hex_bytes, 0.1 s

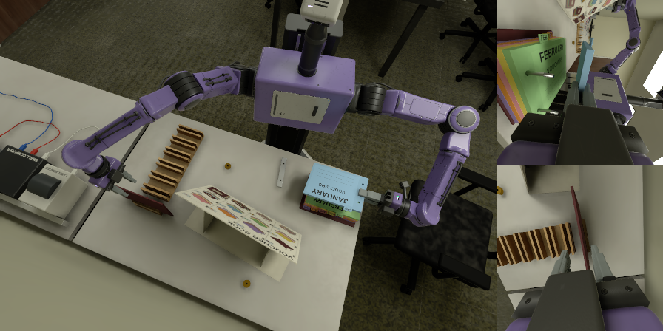R -405 847 331, 26 96 -8, -37 3 -93, 42. L 422 917 332, -91 12 39, -7 -99 14, 10. Base. Camera 1048, 1 90 44, 100 -1 0

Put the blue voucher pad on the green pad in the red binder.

8008008008008008008C47F47BB7E37FE8217AFFFF800800800
